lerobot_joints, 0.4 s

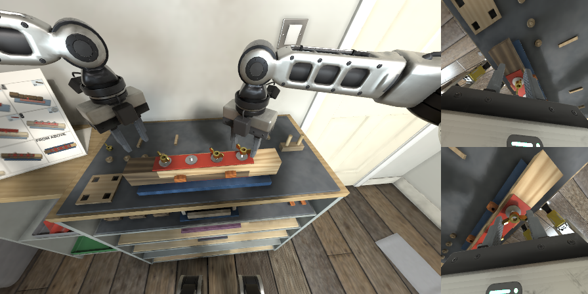R joints 97 27 -90 104 97 -92 -70, 403 -64 134, -1 0 -100, -54 -84 0, 46. L joints 130 49 -125 113 112 -78 108, 399 218 162, 0 0 -100, 81 -59 0, 38. Torso joints 404. Base. Head 0 45. Camera 121 0 420, 71 0 -71, 0 -100 0
{"right_j1.pos": 96.8, "right_j2.pos": 27.3, "right_j3.pos": -89.6, "right_j4.pos": 104.4, "right_j5.pos": 97.2, "right_j6.pos": -91.9, "right_j7.pos": -69.9, "right_grip.pos": 42, "left_j1.pos": 129.7, "left_j2.pos": 48.9, "left_j3.pos": -124.9, "left_j4.pos": 113.0, "left_j5.pos": 112.0, "left_j6.pos": -78.3, "left_j7.pos": 107.8, "left_grip.pos": 34, "t1.pos": 404.3, "forward.pos": 0.0, "left.pos": 0.0, "turn_left.pos": 0.0, "pan.pos": -0.1, "tilt.pos": 45.0}

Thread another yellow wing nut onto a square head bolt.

{"right_j1.pos": 96.2, "right_j2.pos": 26.7, "right_j3.pos": -89.9, "right_j4.pos": 104.0, "right_j5.pos": 96.6, "right_j6.pos": -91.4, "right_j7.pos": -69.9, "right_grip.pos": 33, "left_j1.pos": 129.7, "left_j2.pos": 49.0, "left_j3.pos": -124.9, "left_j4.pos": 113.0, "left_j5.pos": 112.0, "left_j6.pos": -78.3, "left_j7.pos": 107.8, "left_grip.pos": 34, "t1.pos": 404.3, "forward.pos": 0.0, "left.pos": 0.0, "turn_left.pos": 0.0, "pan.pos": -0.1, "tilt.pos": 45.0}
